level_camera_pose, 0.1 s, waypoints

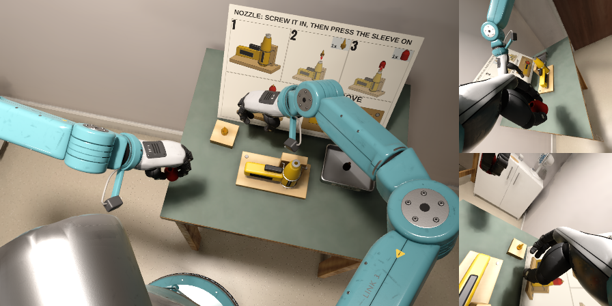R 68 846 400, 0 100 0, -84 0 54, 34, tips 15 22 124, 23 71 125, 7 71 125. L -117 796 264, 0 100 0, -93 0 -37, 19, tips 15 -29 124, 24 -63 125, 6 -62 125. Base. Camera 975, 0 93 36, 100 0 0
R517712350500600500416500554034t500500500i500500500m500500500 L471699316500600500407500463019t500500500i500500500m500500500 B500500500

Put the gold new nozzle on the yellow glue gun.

R500713355500600500415500553034i501500500 L471699316500600500408500462005t503480494i498510497m500509496
